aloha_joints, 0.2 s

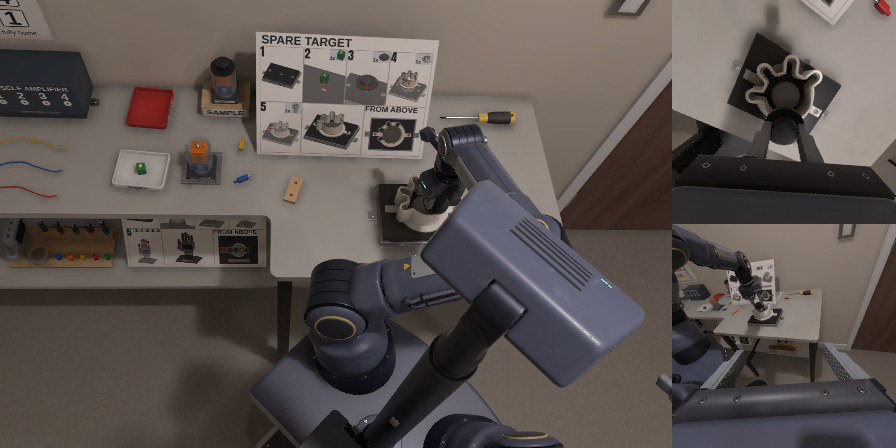R joints 40 -1 -3 107 44 87 65, 356 -298 342, 36 81 -46, 88 -45 -11, 110. L joints -53 69 -91 111 -118 -64 14, 439 240 139, 8 1 -100, 94 -35 7, 35. Torso joints 532. Base. Camera -274 3 1236, 40 28 -87, 69 -72 9
[-0.925, 1.207, -1.592, 1.930, -2.064, -1.120, 0.253, 0.32, 0.704, -0.009, -0.057, 1.876, 0.760, 1.514, 1.127, 1.00, 0.532, 0.000, 0.000, 0.000]

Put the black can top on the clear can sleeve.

[-0.859, 1.168, -1.651, 2.004, -2.050, -1.087, 0.198, 0.00, 0.704, -0.010, -0.057, 1.876, 0.760, 1.513, 1.127, 1.00, 0.532, 0.000, 0.000, 0.000]
